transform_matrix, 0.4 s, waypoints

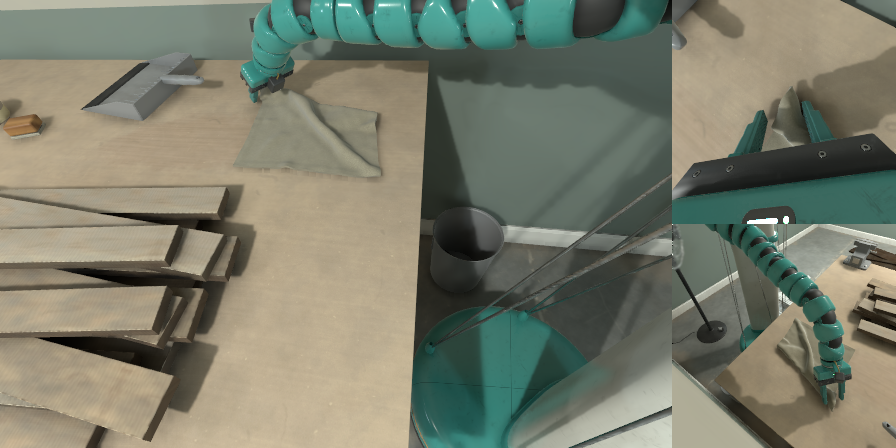R 800 196 842, 58 3 -81, 5 -100 0, 50. Camera 15 465 1318, 55 -29 -79, -56 -82 -9
matrix: 0.811 0.054 0.582 0.800 0.045 -0.999 0.029 0.196 0.583 0.003 -0.813 0.842; gripper: 0.050

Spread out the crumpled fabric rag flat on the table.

matrix: 0.795 0.408 0.449 0.780 0.402 -0.908 0.115 0.188 0.455 0.090 -0.886 0.910
